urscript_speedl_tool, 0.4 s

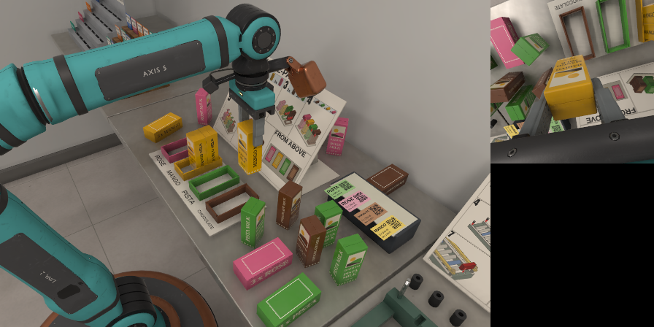R 14 450 638, 1 100 -1, -49 1 87, 48. Base. Camera 694, 0 64 77, 100 0 0

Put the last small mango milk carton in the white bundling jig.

speedl(in_tool([0.141, 0.156, 0.023, 0.00, 0.02, -0.05]), a=5)
rq_move(153)
set_base([0.000, 0.000, 0.000])
